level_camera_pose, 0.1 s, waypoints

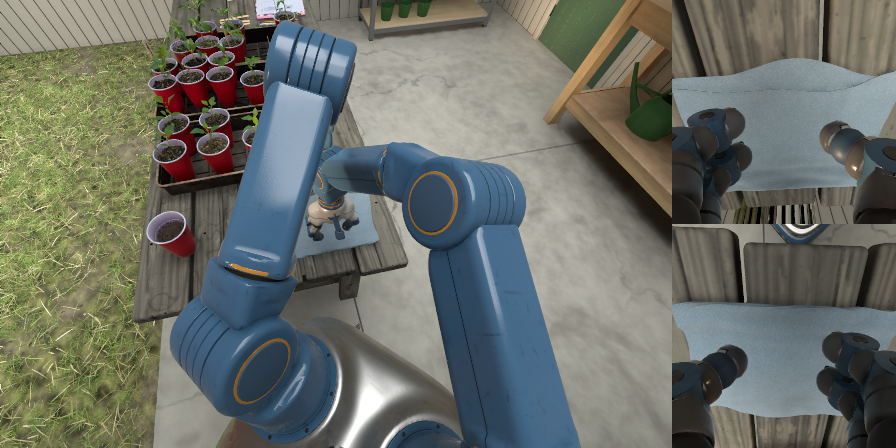R -10 662 398, 1 100 0, -98 1 -20, 50, tips 0 -37 116, 15 35 117, -15 36 118. L -40 663 550, 1 100 1, 98 -1 20, 50, tips 0 37 116, 16 -36 117, -15 -36 118. Camera 1521, 0 85 52, 100 0 0
R498665350501600500402501480050t500500500i500500500m500500500 L490666387501600501598499520050t500500500i500500500m500500500

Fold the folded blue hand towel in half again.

R497679353500600500402500480051t500499500m500499500 L492679382501600500598499519049
